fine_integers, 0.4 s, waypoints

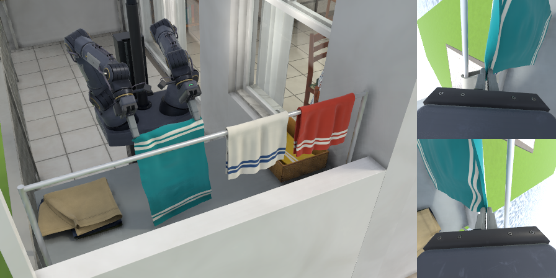R 632 -219 1279, 72 -1 -69, 69 0 72, 3. L 633 7 1280, 73 -1 -68, -68 -1 -73, 4. Base. Camera 1794 -497 2143, -72 34 -60, 43 90 0
63191,-21872,127939,17429,17411,7387,280,63301,663,128031,-17479,17364,-7626,423,0,0,0

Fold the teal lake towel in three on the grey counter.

63394,-19079,130260,17186,17201,7606,408,63504,3456,130399,-17286,17175,-7861,145,-8,-11,-6
